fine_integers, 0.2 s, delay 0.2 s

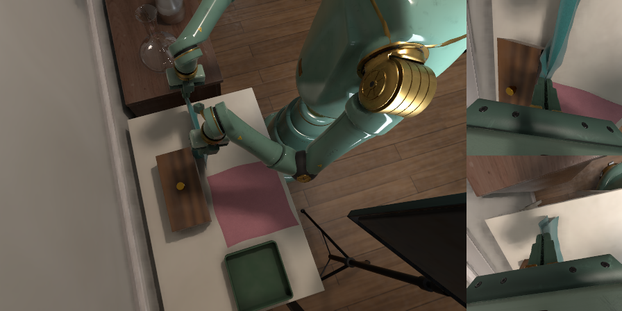R 529 74 959, 17 5 -98, -93 -31 -17, 2. L 455 277 962, 30 10 -95, -90 -29 -32, 3. Base. Camera 351 517 1738, 1 -28 -96, -100 -4 0
52903,7390,95944,-24340,17503,-1576,233,45507,27717,96161,-23208,16869,-2726,251,0,0,0

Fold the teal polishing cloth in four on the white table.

52895,7374,95940,-24336,17506,-1593,0,45485,27719,96160,-23204,16862,-2724,0,0,21,1
